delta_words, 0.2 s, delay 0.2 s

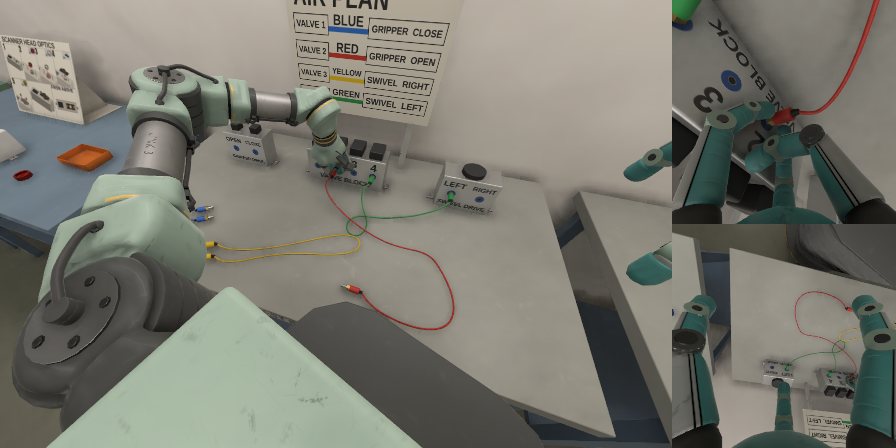R 298 153 121, 0 100 0, -80 0 60, 142, tips 0 -82 147, 71 41 147, -71 41 147. L -11 476 616, 11 95 30, -34 32 -89, 29, tips 0 -29 102, 17 -10 146, -17 -10 147. Base. Head 36 49. Camera 538, 0 76 65, 100 0 0

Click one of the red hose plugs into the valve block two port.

R right 0 L left 3 down 1 near 10 tipaway 1 ccw 1 tipright 1 close 1t500500501i500500500m500501500 B500500500
